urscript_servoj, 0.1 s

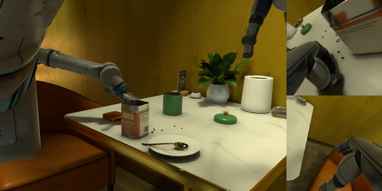R joints 157 62 50 113 67 91 -155, 513 -250 1047, 0 0 -100, 99 -15 0, 93, tips 15 -10 122, 21 103 119, 4 105 123, -13 105 119, -28 102 98. L joints 86 86 78 118 71 47 171, 484 273 745, -4 -2 -100, -87 50 2, 0, tips 17 -42 103, 20 -52 102, 6 -36 87, -9 -31 78, -18 -32 70. Torso joints 678. Camera 107 -544 1058, 44 88 -21, 90 -44 2
servoj([2.7372, 1.0865, 0.8646, 1.9668, 1.1671, 1.5913, -2.6995]) # right
rq_move(0) # right
set_thumb([0.015, -0.010, 0.122]) # right
set_index([0.021, 0.103, 0.119]) # right
set_middle([0.004, 0.105, 0.123]) # right
set_ring([-0.013, 0.105, 0.119]) # right
set_little([-0.028, 0.102, 0.098]) # right
servoj([1.5024, 1.5032, 1.3644, 2.0547, 1.2312, 0.8240, 2.9819]) # left
rq_move(255) # left
set_thumb([0.017, -0.042, 0.103]) # left
set_index([0.020, -0.052, 0.102]) # left
set_middle([0.006, -0.036, 0.087]) # left
set_ring([-0.009, -0.031, 0.078]) # left
set_little([-0.018, -0.032, 0.070]) # left
set_torso([0.678])

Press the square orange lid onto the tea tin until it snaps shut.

servoj([2.7371, 1.0856, 0.8649, 1.9666, 1.1674, 1.5915, -2.6992]) # right
servoj([1.5014, 1.5027, 1.3635, 2.0535, 1.2316, 0.8223, 2.9818]) # left
set_thumb([0.017, -0.039, 0.104]) # left
set_ring([-0.009, -0.031, 0.077]) # left
set_little([-0.018, -0.033, 0.071]) # left
